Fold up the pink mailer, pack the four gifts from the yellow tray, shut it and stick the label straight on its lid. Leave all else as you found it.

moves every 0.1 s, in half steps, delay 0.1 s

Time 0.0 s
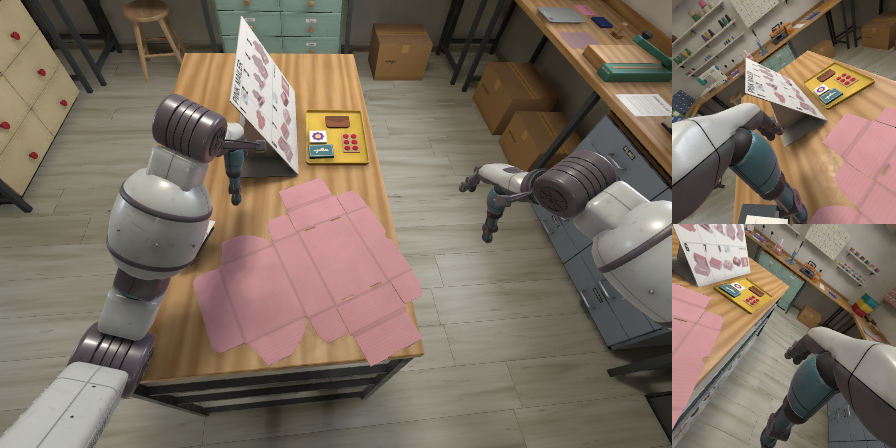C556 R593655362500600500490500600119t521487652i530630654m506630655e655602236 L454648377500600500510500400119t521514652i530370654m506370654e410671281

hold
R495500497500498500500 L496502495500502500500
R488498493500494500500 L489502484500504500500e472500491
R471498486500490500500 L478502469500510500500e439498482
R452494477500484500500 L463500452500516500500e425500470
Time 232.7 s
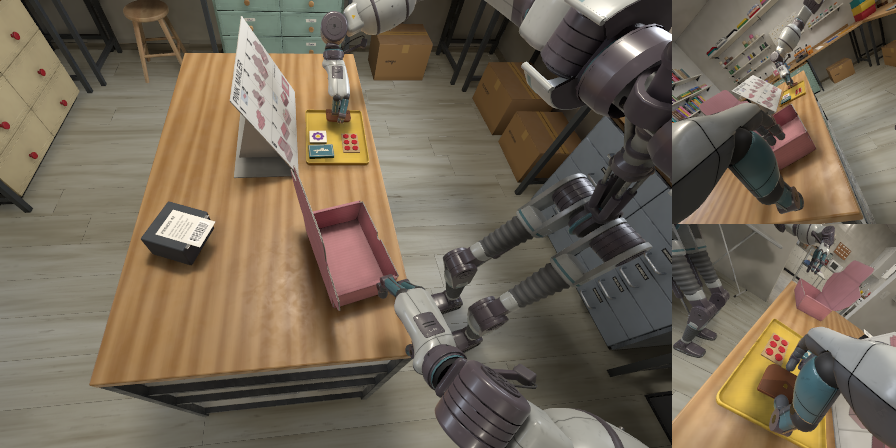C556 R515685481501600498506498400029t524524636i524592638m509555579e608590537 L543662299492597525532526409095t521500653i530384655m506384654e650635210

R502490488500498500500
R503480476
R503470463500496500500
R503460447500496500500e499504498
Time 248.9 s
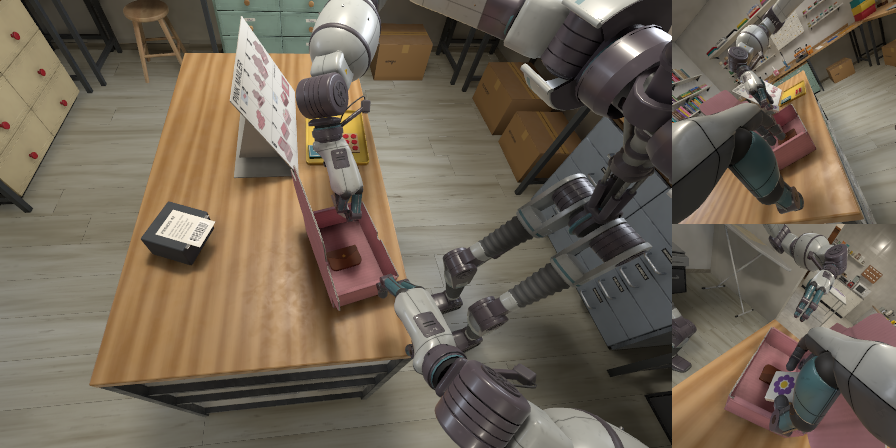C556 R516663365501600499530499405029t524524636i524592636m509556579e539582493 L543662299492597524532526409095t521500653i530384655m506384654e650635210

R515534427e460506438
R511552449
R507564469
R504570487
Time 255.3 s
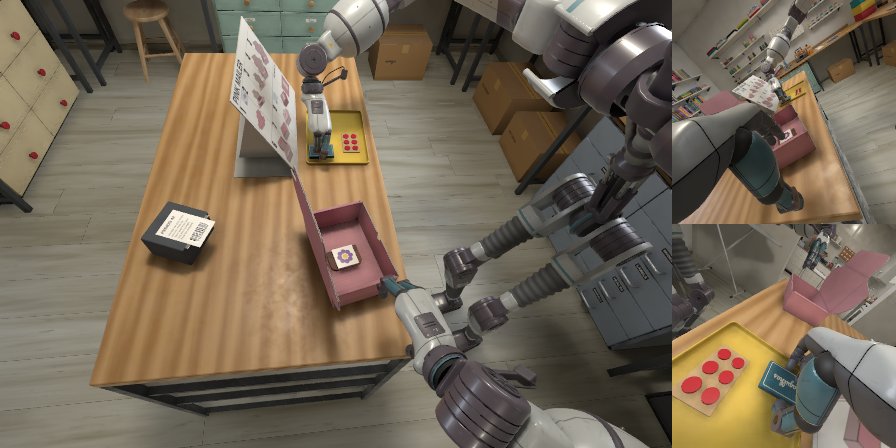C556 R501691445500600498511498401036t522519642i523597643m508554593e579590526 L543662299492597525532526409095t521500653i530384655m506384654e651634210

R500506500t501503494i500501500
R501508498t502505492i500500499
R501510498i500499500
R500510500t501504497
R499508502t500503499
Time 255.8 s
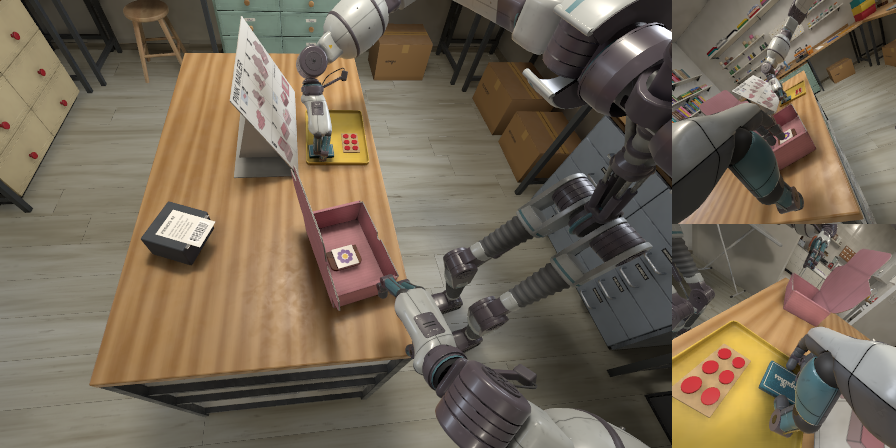C556 R501692445500600498511498401032t524524634i523597642m508554593e579590526 L543662299492597525532526409095t521500653i530384655m506384654e651634210

R499508502t499498503i500499500
R499510502t499499503i500496500m500500498
Rt500501501i501495499m500499496
hold
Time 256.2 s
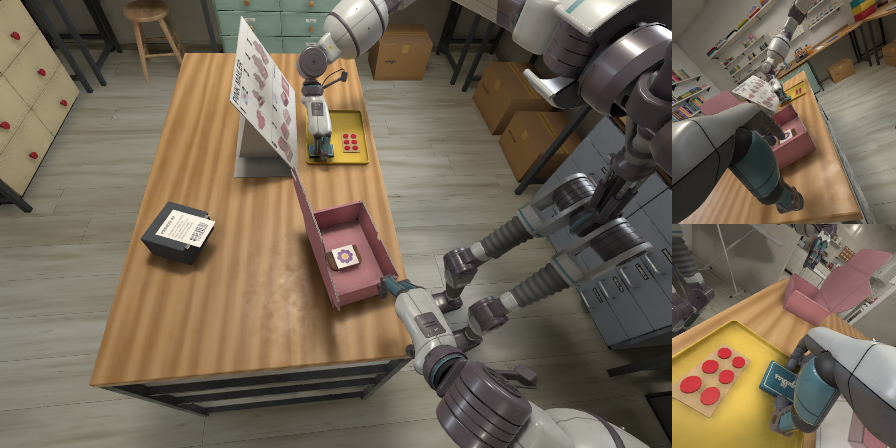C556 R501692445500600497511497401031t523524636i523597642m508554592e578590526 L543662299491597525532526409095t521500653i530384655m506384654e651634210

Rm500500496
Rm501500496
Rt500503500i500496500m501500496
Rm500500496
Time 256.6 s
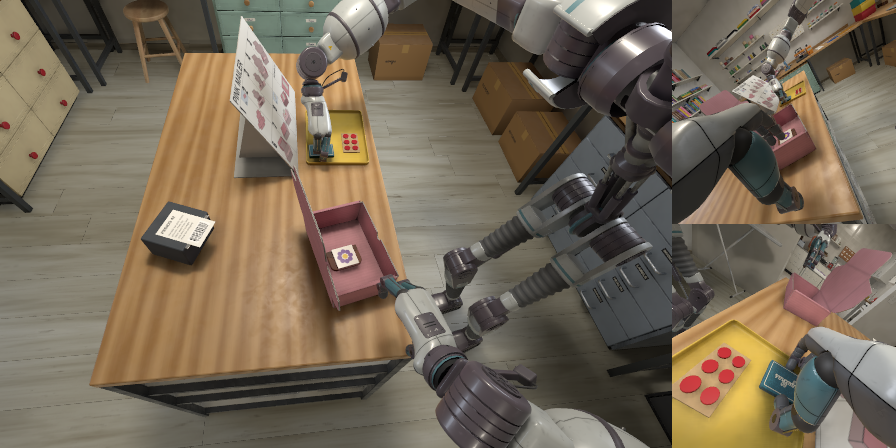C556 R501692445500600497511497401030t524524636i523596641m509554586e578590526 L543662299492597525532526409095t521500653i530384655m506384654e651634210

R501506502
R501504502t501503499m500500496
R503500503
R503494503
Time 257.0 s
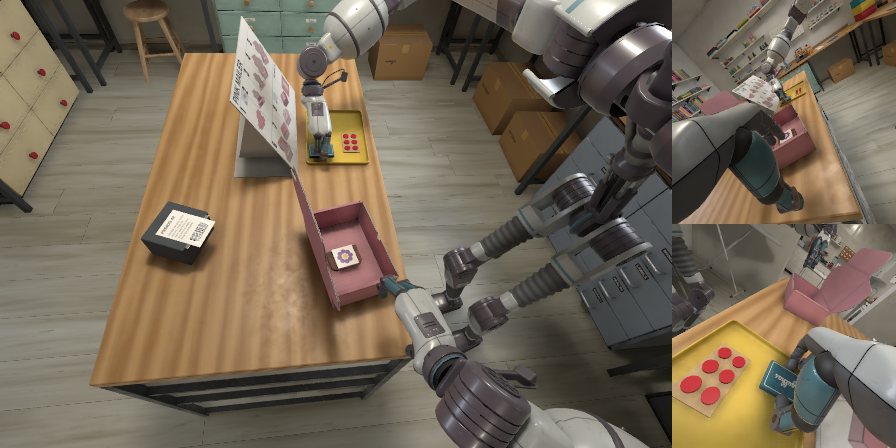C556 R501692445500600498511498401030t524525635i523596641m509554582e578590526 L543662299492597525532526409095t521500653i530384655m506384654e651634210

R501488502m500501498
R500482500
R501480498
R501480498
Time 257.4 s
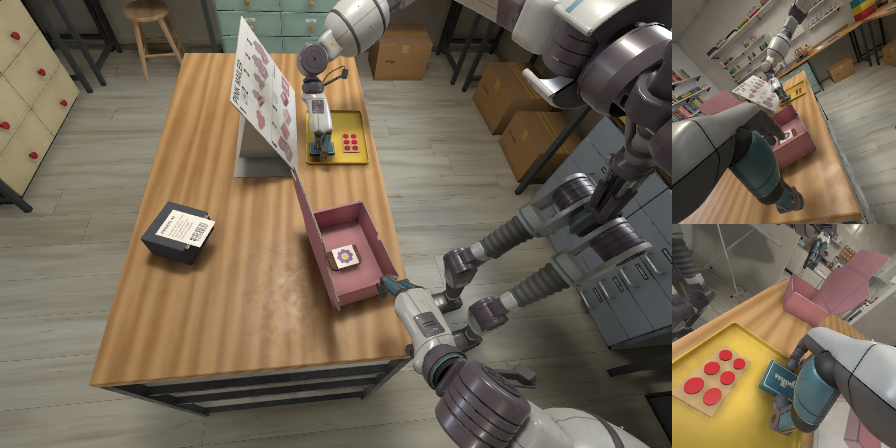C556 R502690446500600498511498401030t524524635i523596642m509555579e580590526 L543662299492597525532526409095t521500653i530384655m506384654e651634210

R498480499
R498478501
R498478501
R500486500
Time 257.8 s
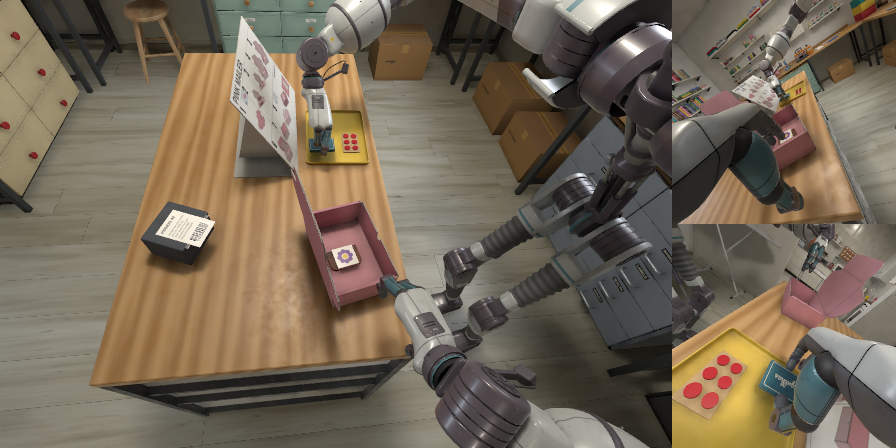C556 R501685445500600498511498401030t525524635i523596642m509555579e581589527 L543662299492597525532526409095t521500653i530384655m506384654e651634210

hold
hold
hold
R501494498
R504484495500498500500
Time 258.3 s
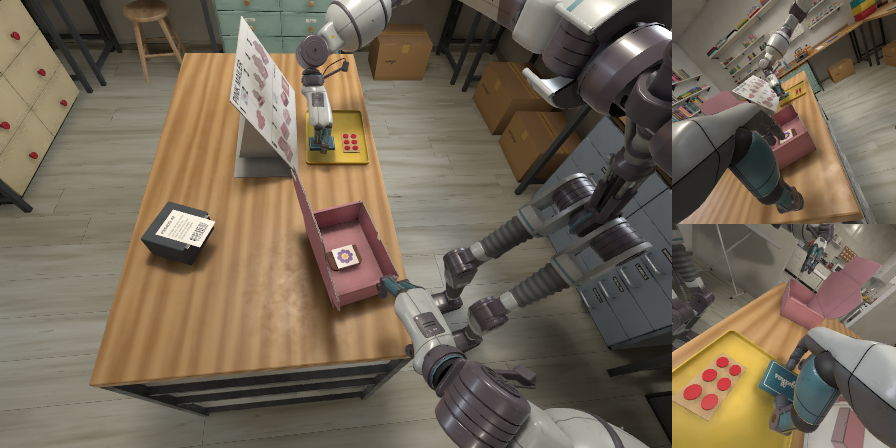C556 R501684445500600498511498401030t525524635i523596642m509555579e581589527 L543662299492597525532526409095t521500653i530384655m506384654e651634210

R507466490
R511452484500496500500
R516438475500494500500
R520432468501494498500
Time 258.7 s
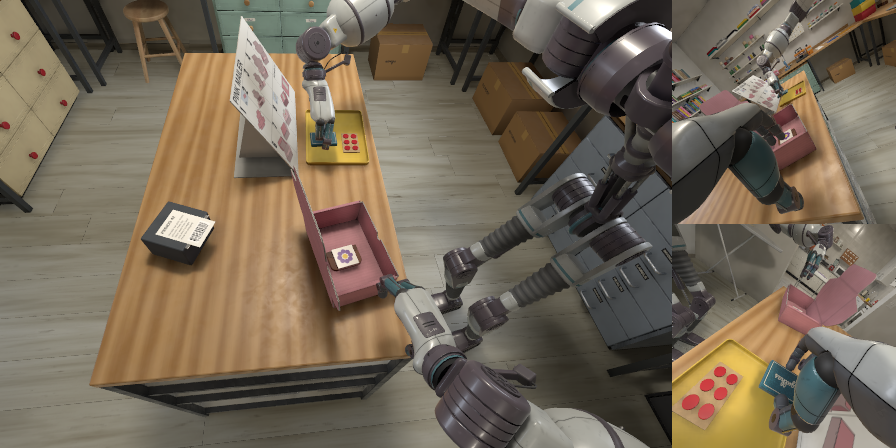C556 R503677443500600498513498401030t525524635i523596642m509555579e583588528 L543662299492597525532526409095t521500653i530384655m506384654e651634210

R518440453500494500500
R518456441500494500500
R514476425499494498500
R511490414499494498500e451494475
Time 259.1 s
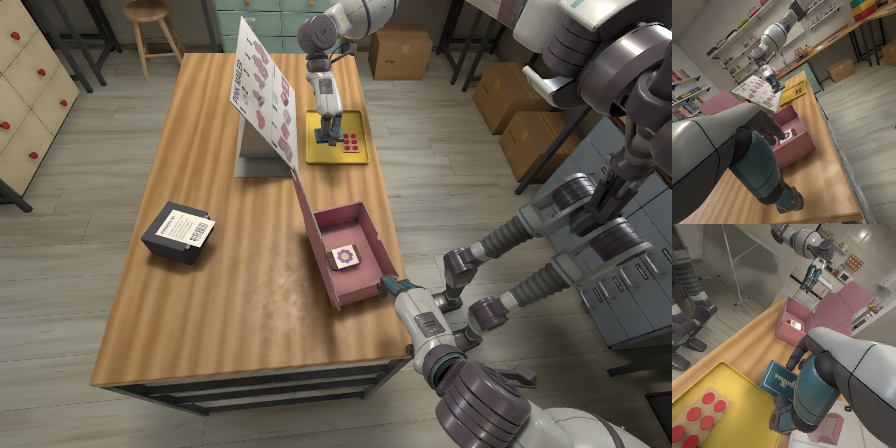C556 R507666433500600498517498402030t525524635i523596642m509555579e583587528 L543662299492597525532526409095t521500653i530384655m506384654e651634210

R509498407500494500500e444492471
R510496405500494500500
R514496406500494500500
R514494406498494499500
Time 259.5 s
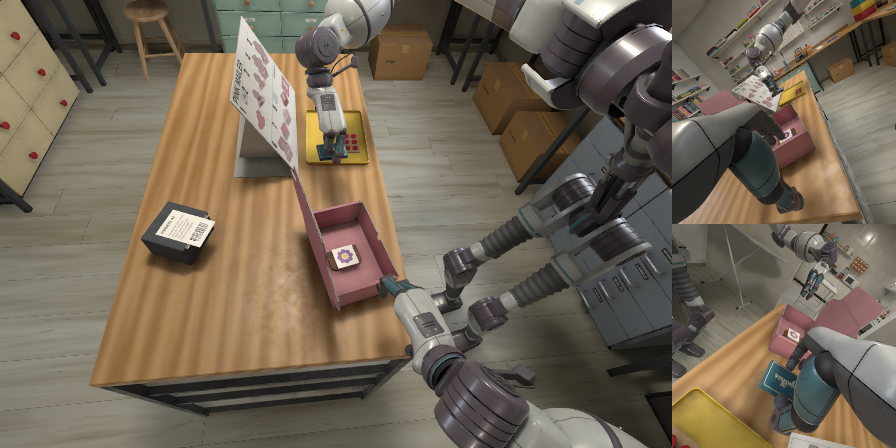C556 R509665415501600499521499402030t525524635i523596642m509555579e572586522 L543663299492597525532526409095t521500653i530384655m506384654e650635210

R513498408
R511500407498496499500
R511498407499494502500e441492453
R515498407499494502500e440490449
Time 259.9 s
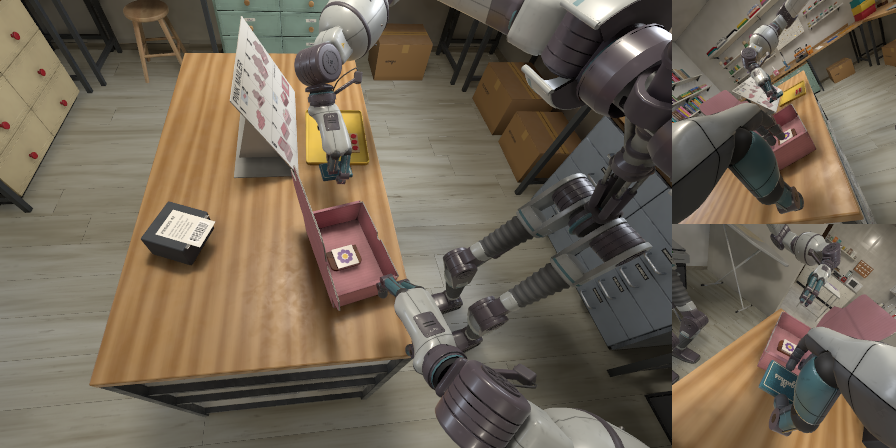C556 R511665396501600499525498403030t525524635i523596642m509555579e560586514 L543662299492597524532526409095t521500653i530384655m506384654e650635210

R515496407498494501500e443490447
R515500408498494499500
R510498409498494499500
R511502407500496500500
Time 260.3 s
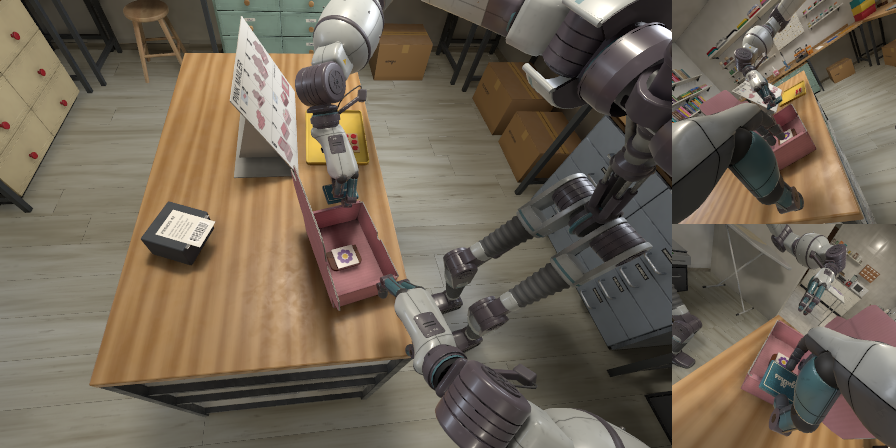C556 R514664377501600499529498404030t525524635i523596642m509555579e548584503 L543662299492597524532526409095t521500653i530384655m506384654e651634210

R514506406499496502500
R517514407e446496430
R519524416498498499500e452500431
R516534425
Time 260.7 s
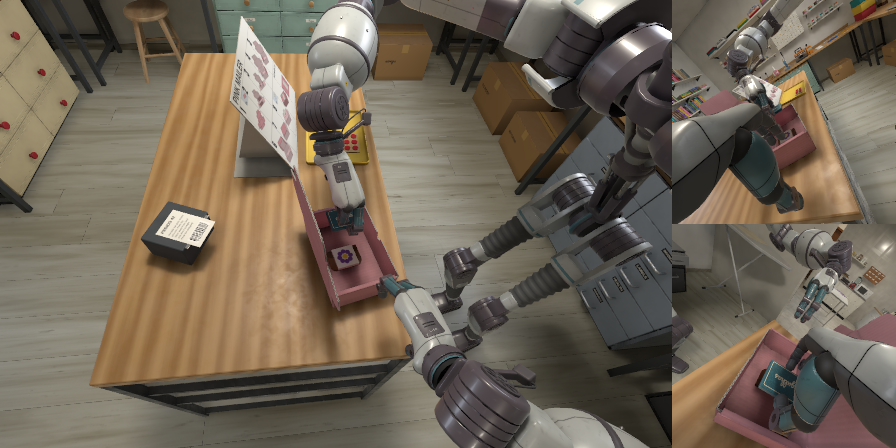C556 R517666359501600499531499405030t525524635i523595642m509555579e537584489 L543662299492597524532526409095t521500653i530384655m506384654e650634210

R512548445
R509564463
R505568483
R502558494
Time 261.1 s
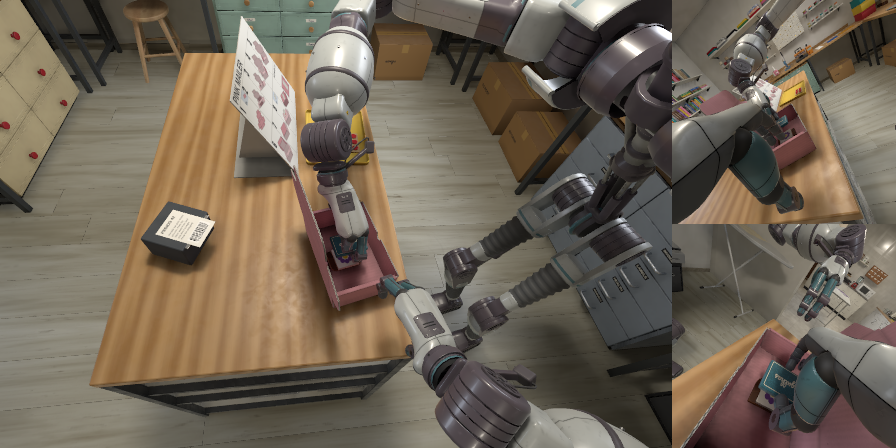C556 R519677348502600499532498405030t525524635i523595642m509555579e529587478 L543662299492597524532526409095t521500653i530384655m506384654e650634210

R499542502499500502500
R499528502m500501499
R499522502
R499522502
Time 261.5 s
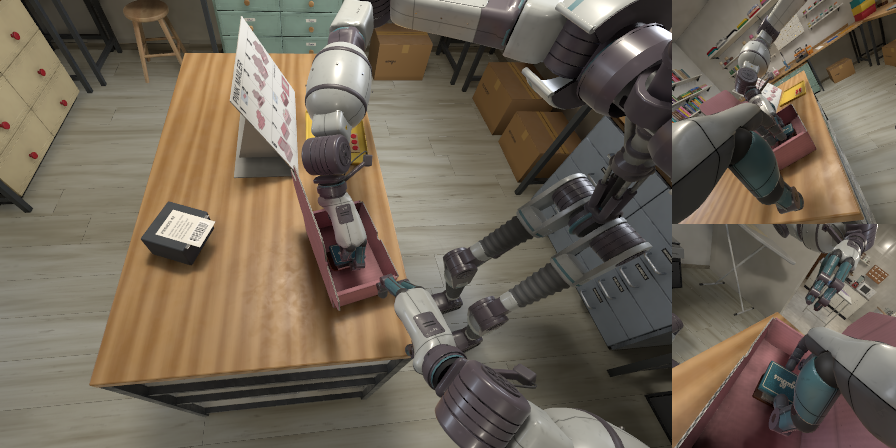C556 R519685348501600499532498405030t525525635i523595642m509555579e529591476 L543662299492597525532526409095t521500653i530384655m506384654e650634210

R498520499
R498518499
hold
hold
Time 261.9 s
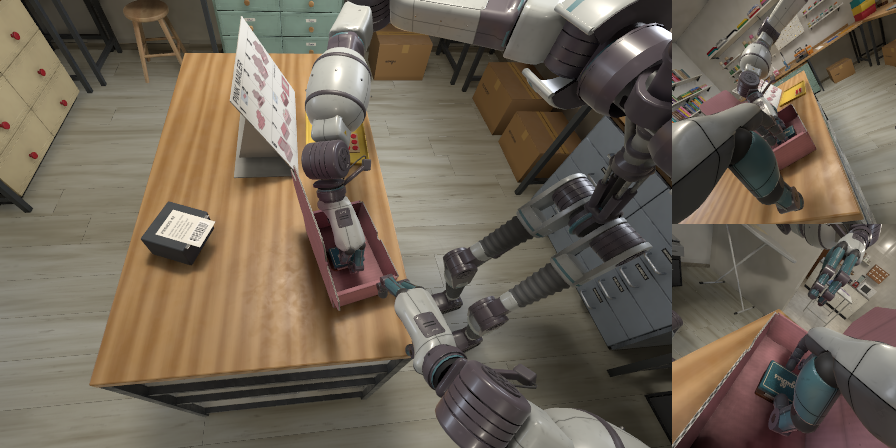C556 R519688348501600499532499405030t525525634i523595642m509556578e528593475 L543662299491597525532526409095t521500653i530384655m506384654e651634210

hold
R499502502i500497500
R499496502t500501500i500499500
R498494501t500500501i500500501
R498490501t499499502i500501502
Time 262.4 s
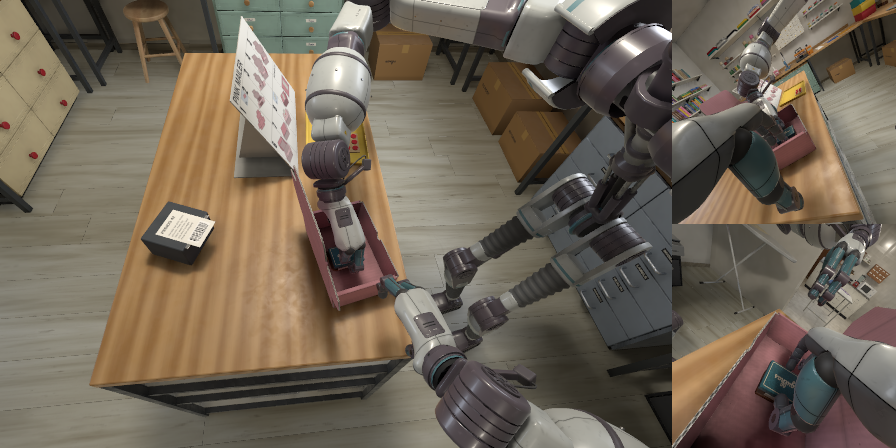C556 R519687348501600499532499405031t525525635i523596642m509556578e528593475 L543662299492597525532526409095t521500653i530384655m506384654e651634210

R500484500t498499503
R500478500t499498503i499501502m500500501
R501476498t500497504i499500500m500499506e499484502
R501476498i500500499m500500507e499482502
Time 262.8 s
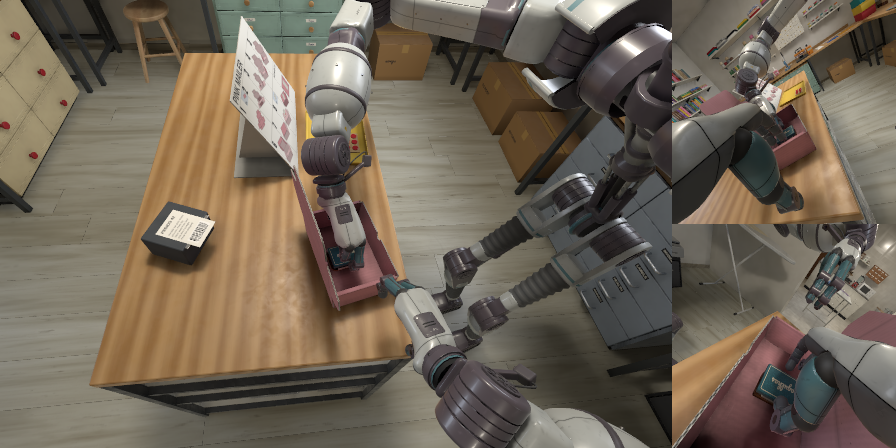C556 R519684348501600499532498405033t523523638i522597645m509556579e529592476 L543662299492597525532526409095t521500653i530384655m506384654e651634210

R502464499t499497502m500500507e503478505
R501450504t499498501m500500507e507476512
R497436516m500499506e513472525
R496436534m500499505e520474537
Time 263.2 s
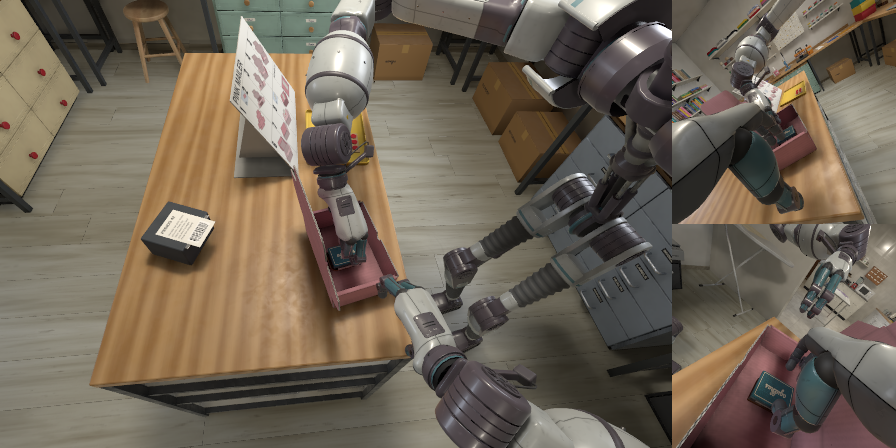C556 R519676349500600498532498405036t523519641i523597643m509555589e529588477 L543662299491597525532526409095t521500653i530384655m506384654e651634210

R490442560e535478558
R486458581500498500500e546488570
R483474597500494500500e553498574
R490486603501488498500e554504570
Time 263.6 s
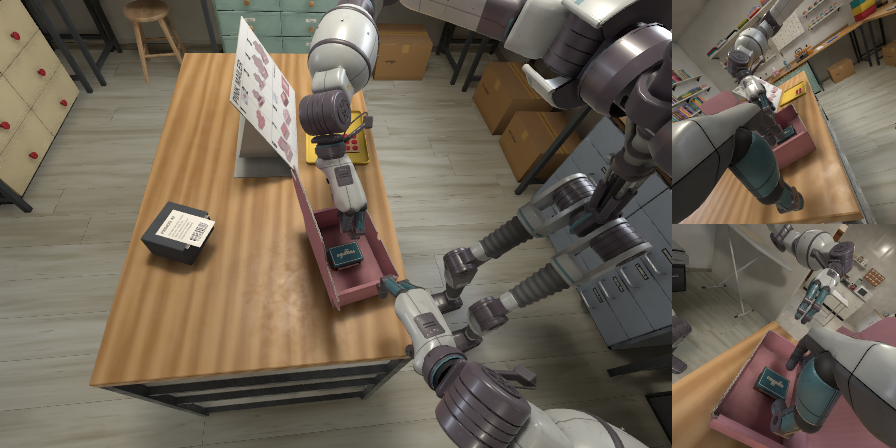C556 R517665361500600498532498405036t523519641i523597643m509554593e536584488 L543662299491597525532526409095t521500653i530384655m506384654e651634210

R497496608501482498500e555508567
R501498607501478498500e554506562
R504500606502476499500
R508504600502474499500
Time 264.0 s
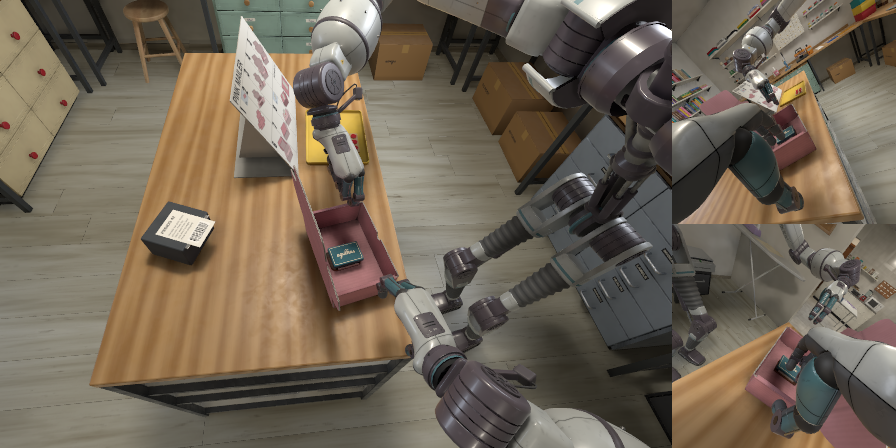C556 R516664382500600497544497410036t523519641i523597643m509554593e547584502 L543662299492597525532526409095t521500653i530384655m506384654e651634210

R509506590502472499500
R509510580502470499500
R508510571502468499500
R507510567502466499500
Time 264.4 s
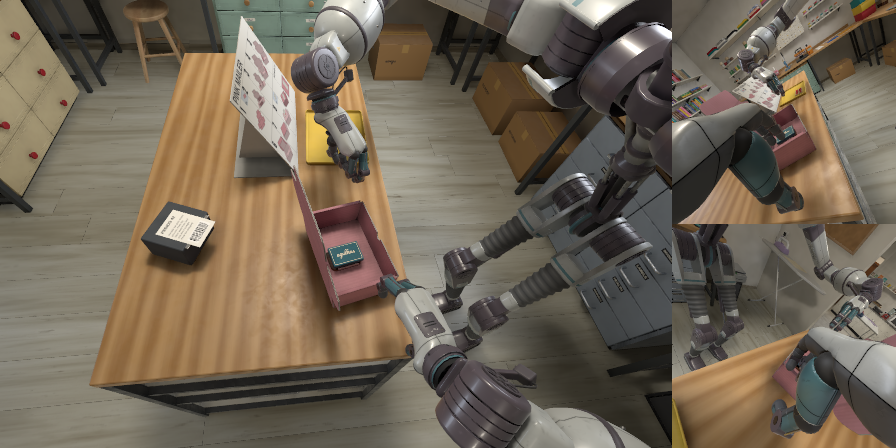C556 R518665400501600498560498420036t523519641i523597643m509554593e556586510 L543662299491597525532526409095t521500653i530384655m506384654e651634210

R510510564502466499500
R511510562502466499500
R511508560502466499500e510496509
R513506560502466499500e510494509
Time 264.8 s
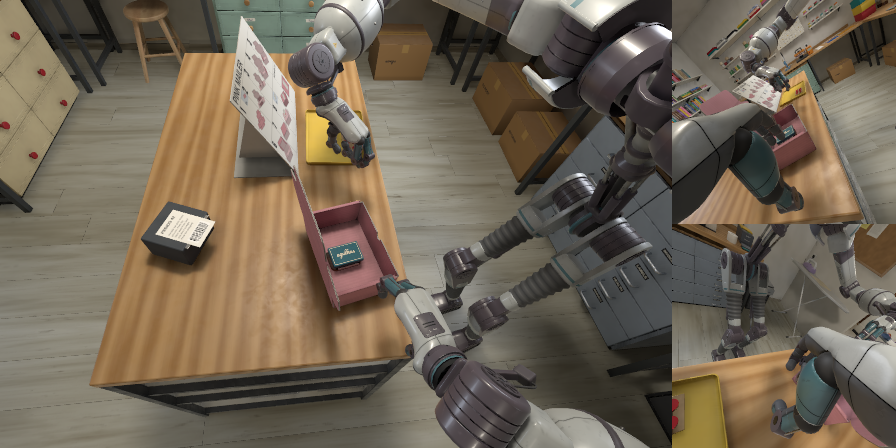C556 R520666413501600498577498436036t523519641i523597643m509554593e560587513 L543662299492597525532526409095t521500653i530384655m506384654e651634210

R513506562502468499500e514496510
R512508564502468499500
R510510564502466499500
R512514566502466499500
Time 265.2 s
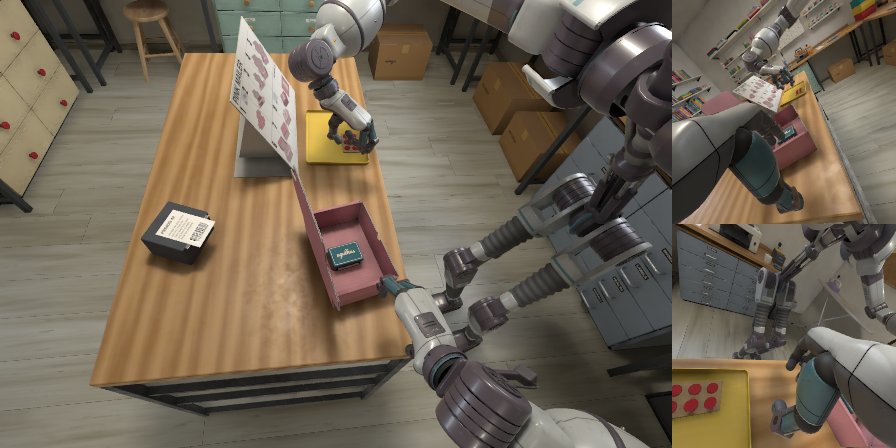C556 R523667425502600498589498455036t523519641i523597643m509554593e563586516 L543662299491597525532526409095t521500653i530384655m506384654e651634210

R512508566502466501500
R511506568502466501500
R512514566502466499500
R508526565502468499500
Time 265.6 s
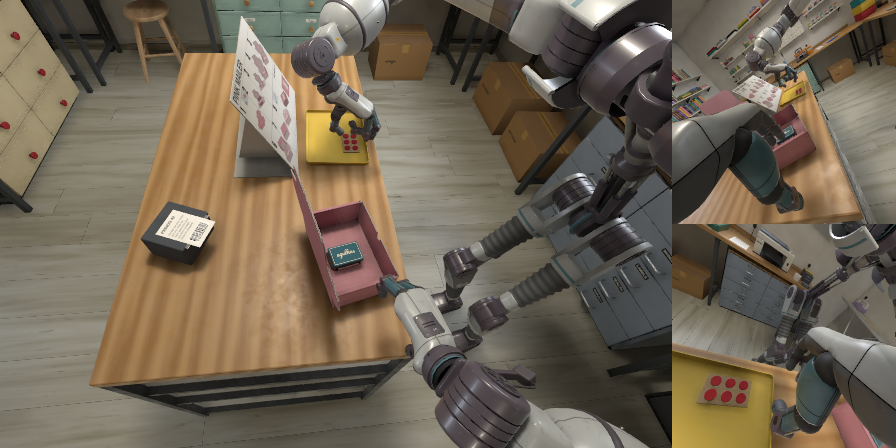C556 R525669439502600499597498477036t523519641i523597643m509554593e567587519 L543662299492597525532526409095t521500653i530384655m506384654e651634210

R503542561502468499500
R499552560502470501500
R496554555502474501500
R496548549502480501500
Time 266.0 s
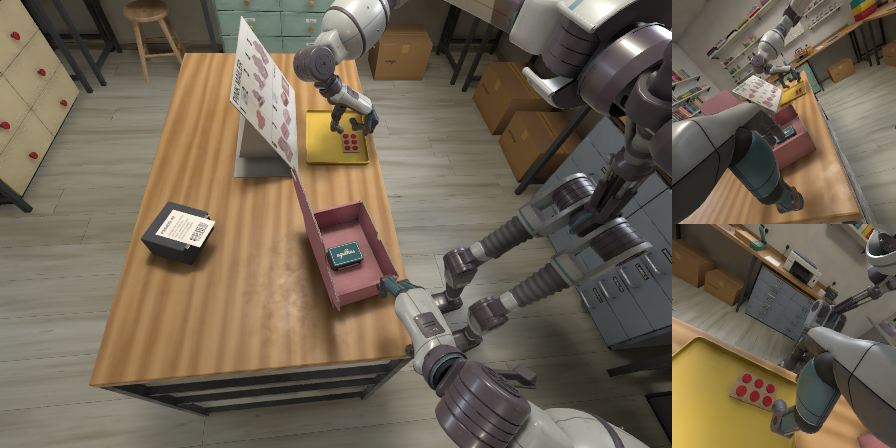C556 R526677451502600499600498497036t523519641i523597643m509554593e570588521 L543662299492597525532526409095t521500653i530384655m506384654e651634210

R496534534502486501500
R496522520502490501500
R498510508
R499504502e495494496
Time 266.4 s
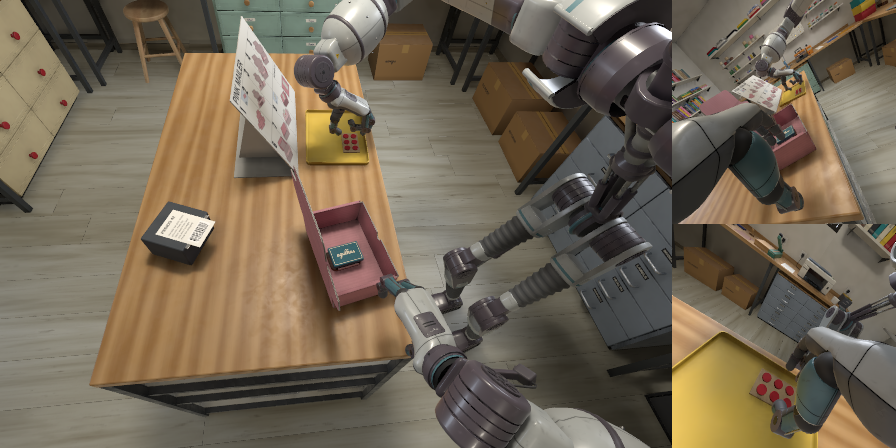C556 R525683457502600499600498507036t523519641i523597643m509554593e571590521 L543662299492597525532526409095t521500653i530384655m506384654e651634210

hold
hold
hold
hold
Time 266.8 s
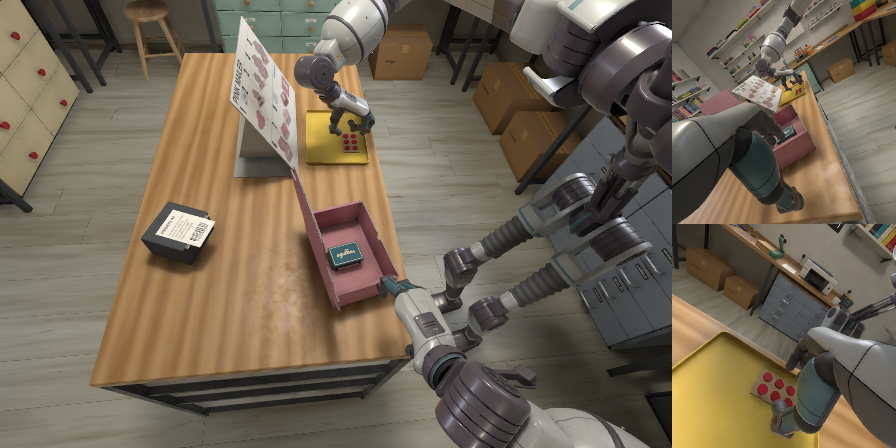C556 R525684457502600500600498507036t523519641i523597643m509554593e570589521 L543662299492597525532526409095t521500653i530384655m506384654e651634210

R501516498
R501534496
R501540496
R499530498
R501520498
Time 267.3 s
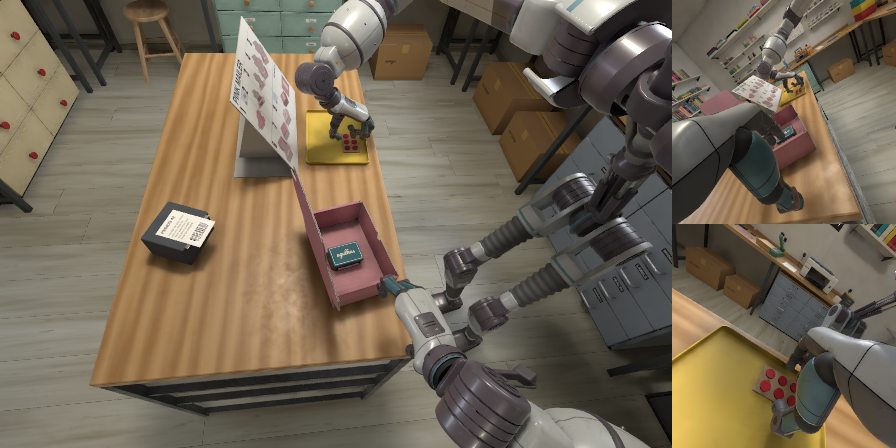C556 R525689457502600500600498507036t523519641i523597643m509554593e569590520 L543662299492597525532526409095t521500653i530384655m506384654e651634210

R500512500
R490504499
R482502499
R482500499t500499501
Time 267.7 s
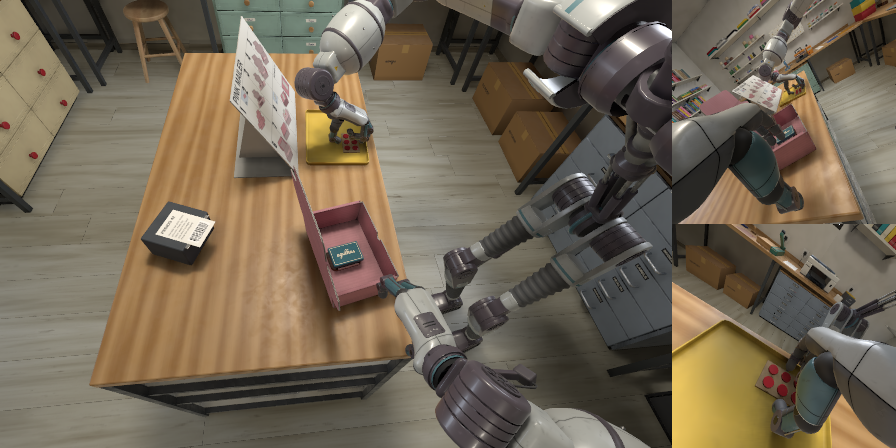C556 R525691456502600500600498507035t522520641i523597643m509554593e567591519 L543662299491597525532526409095t521500653i530384655m506384654e651634210

hold
hold
hold
R500504500t501501497i500499497
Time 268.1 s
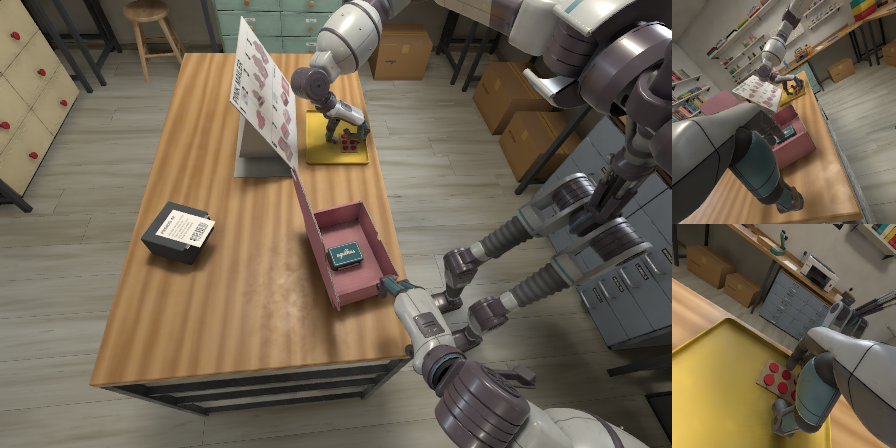C556 R522691456502600500600498507035t522520642i523597643m509554593e566591518 L543662299492597525532526409095t521500653i530384655m506384654e651634210

R500508500t502504492i502496492
R500508500t502505492i502496492
R500506500t501504495i501496496
R501504498t500503498i500495499
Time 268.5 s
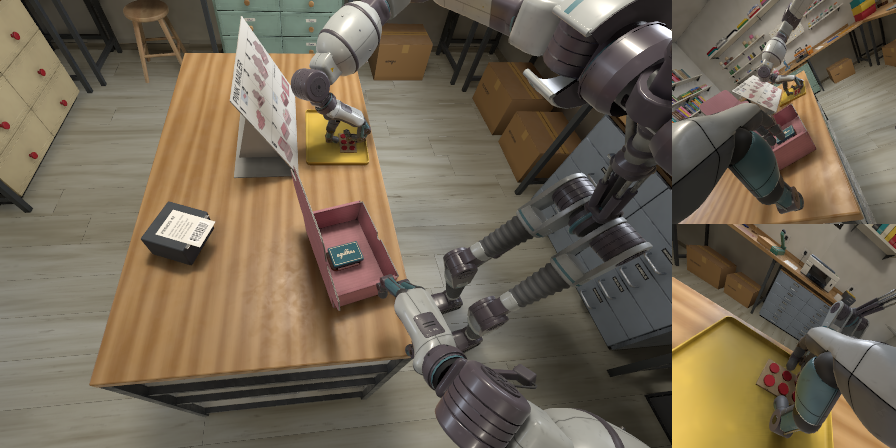C556 R522692456502600500600498507030t524523635i524593636m509554593e566591518 L543662299492597525532526409095t521500653i530384655m506384654e651634210

R501504498t500502500
Rt500502500i500501500
Rt500503500i500502500
Rt500505500
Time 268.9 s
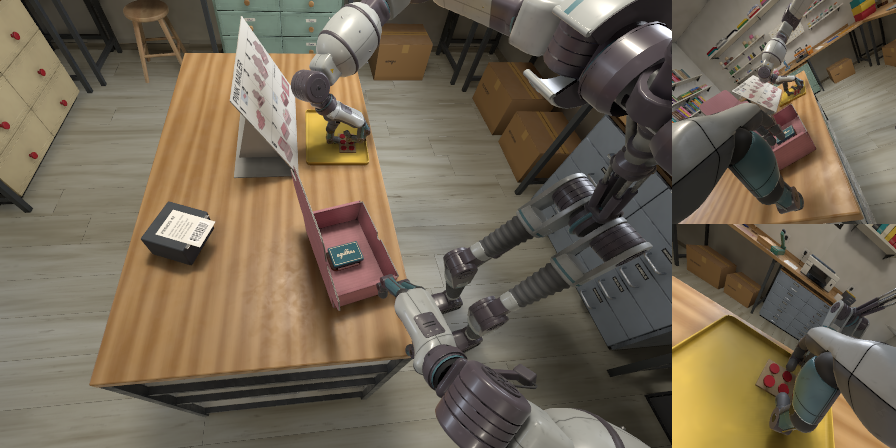C556 R522693456502600500600498507024t524527633i525590635m509554593e566592518 L543662299492597525532526409095t521500653i530384655m506384654e651634210

hold
Rt500499500
Rt500500499i500497500m500500499
Rt500501499i500496499m500499496
hold
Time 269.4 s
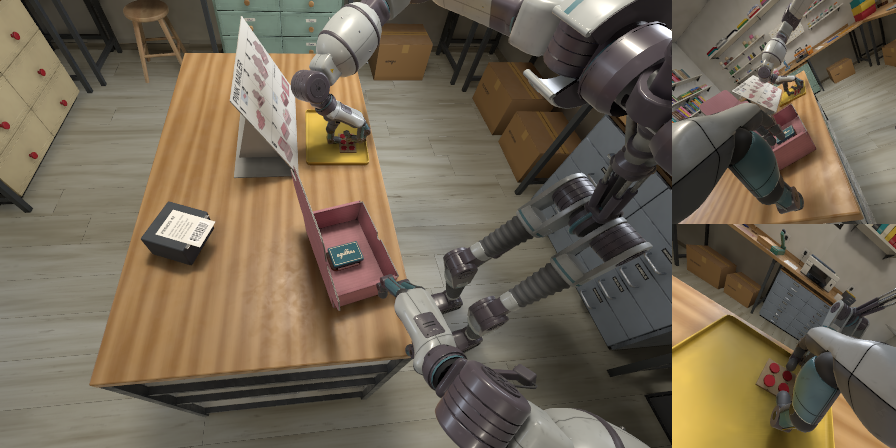C556 R522693456502600500600498507022t524529633i525590635m509554592e566592518 L543662299492597525532526409095t521500653i530384655m506384654e651634210

Rt500503499i500497499m500500496
R500496500t501504499m500500496
R500492500m500500496
R500488500i500496499m500500496
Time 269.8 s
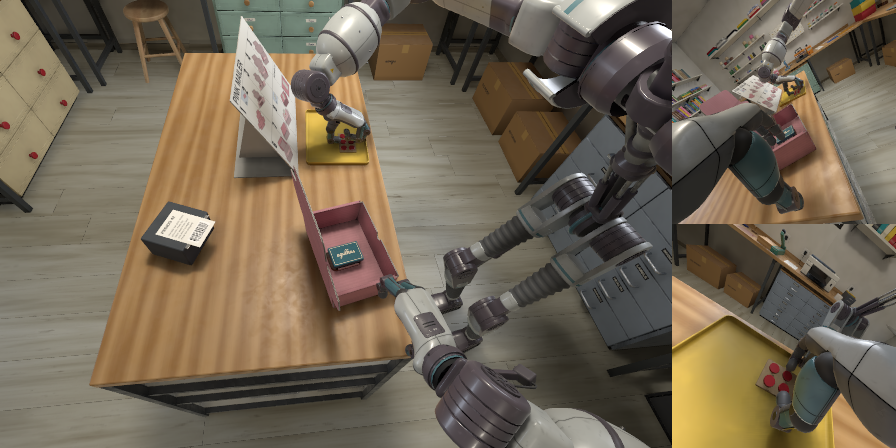C556 R522693456502600500600498507022t524529633i525589634m509554586e566592518 L543662299492597525532526409095t521500653i530384655m506384654e651634210

R500486500m500500496
R502484501t500504499m500500496
R502482501
R500480500m500501498
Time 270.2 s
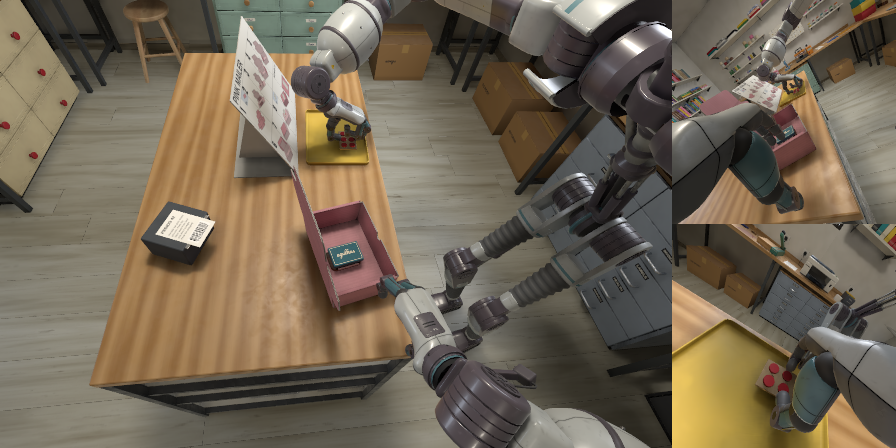C556 R523690456502600500600498507022t524529633i525589635m509554581e567591518 L543662299492597525532526409095t521500653i530384655m506384654e651634210

R500480500
R500480500m500502498
R500482500
R500488500
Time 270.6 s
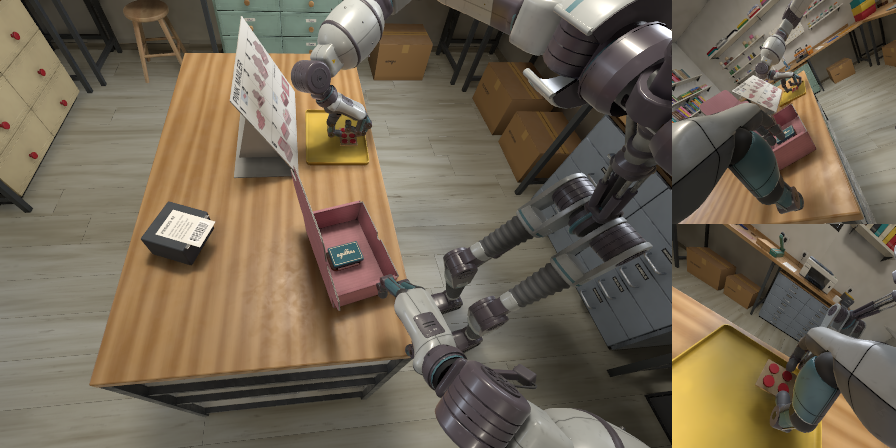C556 R523686456502600500600498507023t524529633i525589635m509555579e568590519 L543662299492597525532526409095t521500653i530384655m506384654e651634210

R500496500
hold
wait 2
R499496496
R500488492500504500500
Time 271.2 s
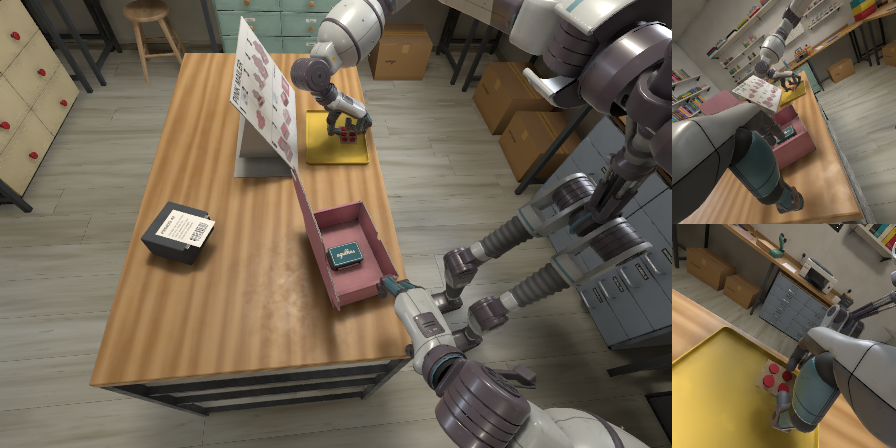C556 R523685456502600500600498507023t524529633i525589635m509556578e568590519 L543662299492597525532526409095t521500653i530384655m506384654e651634210

R501474482500510500500
R502464473500516500500e498486499
R501454461500520500500
R501450454500524500500
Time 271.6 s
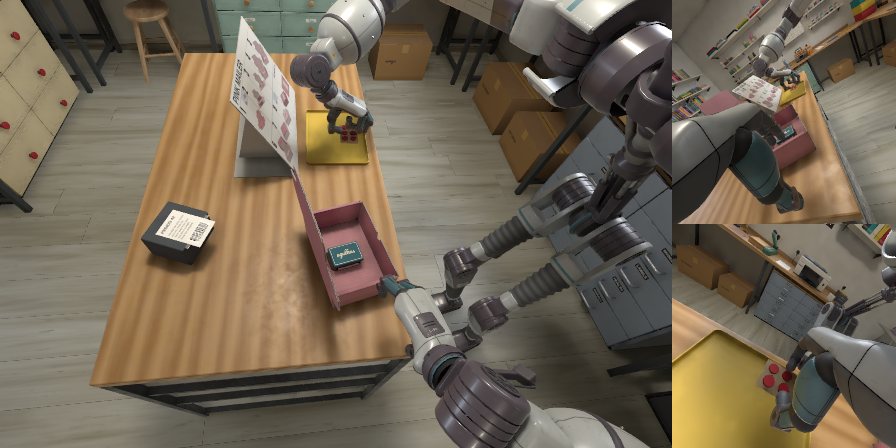C556 R523680453502600500600498501023t524529633i525589635m509556578e568589520 L543662299492597525532526409095t521500653i530384655m506384654e651634210

R501454446501530498500
R499462441501532498500
R494476436498532499500
R492486435498532499500
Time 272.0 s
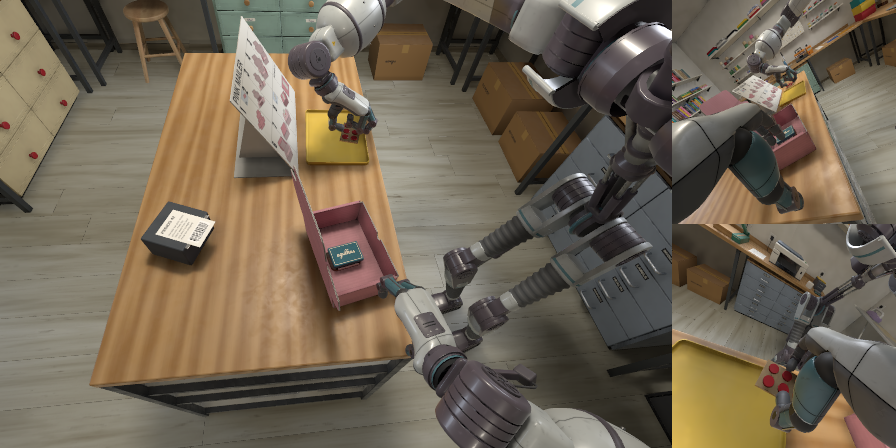C556 R523671442502600501598498482023t524529633i525589635m509556578e567587519 L543662299492597525532526409095t521500653i530384655m506384654e651634210

R490494434498534499500
R490496434498534499500
R490494434498534501500e484496489
R493492433498532501500e484494489
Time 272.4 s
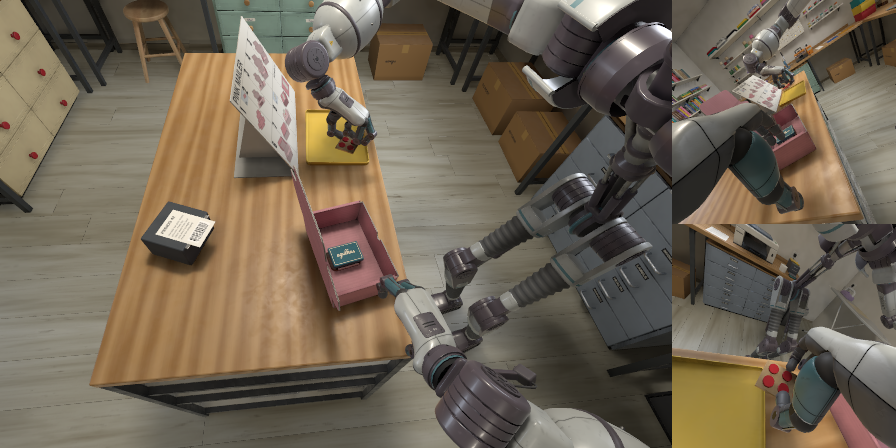C556 R521669429502600500592498460023t524529633i525589635m509556578e563587516 L543662299492597525532526409095t521500653i530384655m506384654e651634210

R493490433498532501500e486496490
R493490433498534499500e486498490
R494490436498534499500
R496492436498532501500
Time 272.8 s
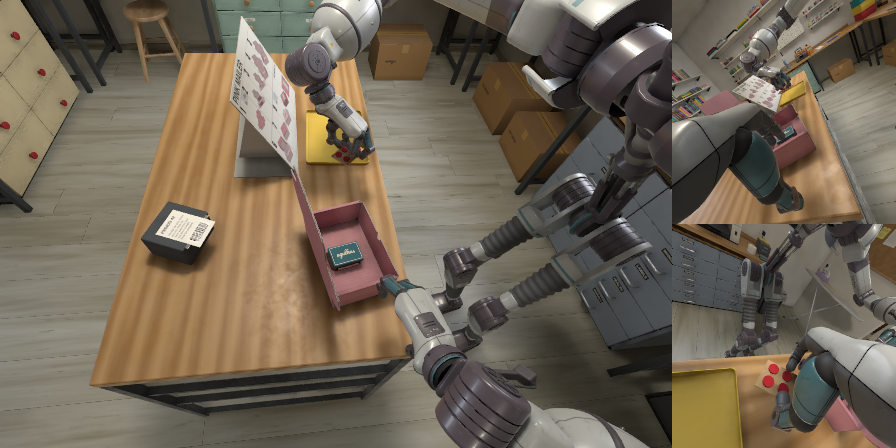C556 R520667416502600500580498440023t524529633i525589635m509556578e559586513 L543662299491597525532526409095t521500653i530384655m506384654e651634210

R494490436498532501500
R494494438498534501500
R490494434498534501500
R490494430498532501500
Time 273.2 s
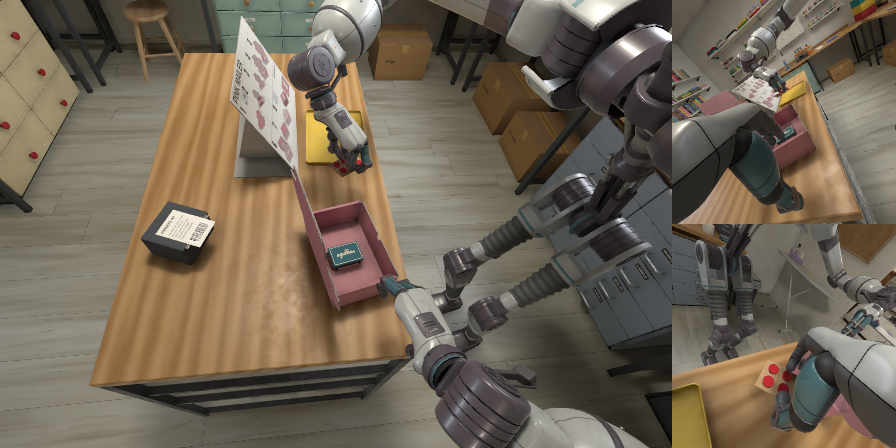C556 R519665403502600500565498424023t524529633i525589635m509556578e556586511 L543662299492597525532526409095t521500653i530384655m506384654e650635210

R489494424498528501500e471492472
R489496417498526501500
R489498411499524502500
R492502408499522502500
